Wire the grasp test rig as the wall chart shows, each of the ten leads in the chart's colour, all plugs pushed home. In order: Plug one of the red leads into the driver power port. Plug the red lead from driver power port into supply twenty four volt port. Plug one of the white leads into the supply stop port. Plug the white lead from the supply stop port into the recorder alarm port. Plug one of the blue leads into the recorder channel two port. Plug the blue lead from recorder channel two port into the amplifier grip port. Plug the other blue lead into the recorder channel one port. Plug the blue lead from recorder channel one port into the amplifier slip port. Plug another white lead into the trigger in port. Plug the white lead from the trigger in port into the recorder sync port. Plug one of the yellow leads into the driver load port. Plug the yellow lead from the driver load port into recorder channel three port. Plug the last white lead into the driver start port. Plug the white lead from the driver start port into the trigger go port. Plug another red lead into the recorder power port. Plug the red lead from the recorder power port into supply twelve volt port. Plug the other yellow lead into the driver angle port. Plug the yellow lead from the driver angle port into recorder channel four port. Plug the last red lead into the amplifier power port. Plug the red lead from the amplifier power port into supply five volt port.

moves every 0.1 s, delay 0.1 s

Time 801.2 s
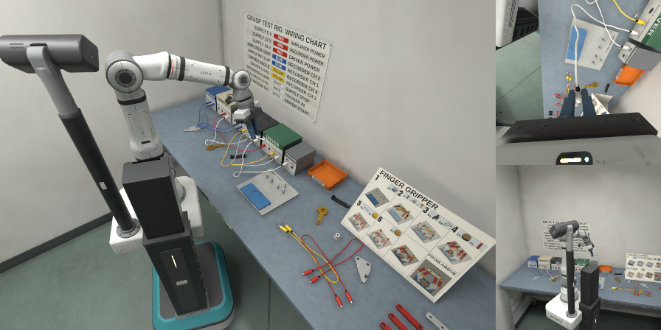C543 R512664463527594480559501581012e412587440

R535539533501475500500
R531547527501475500500
R528551522501476499500
R525554519501476499500
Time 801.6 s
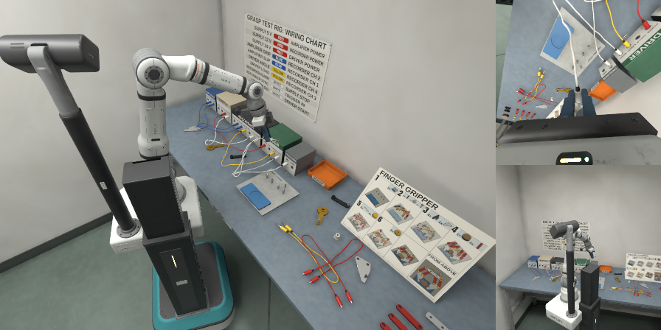C543 R528682479533594492520501598012e429588448

R523556516501475500500
R521558513500475500500
R520559511500476499500
R518559510500476499500
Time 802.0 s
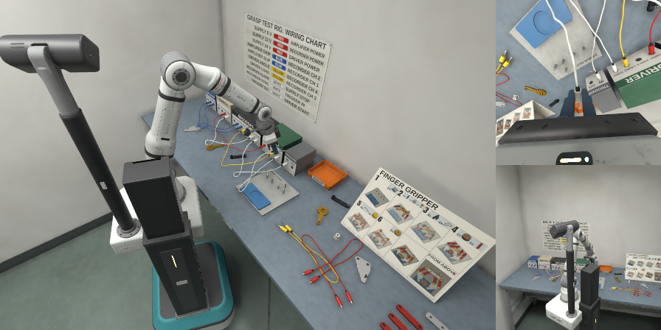C543 R538706486533594505483501599012e448593455

R517558509500477500500
R516556508500478500500
R515552507500480500500
R512542504500487500500
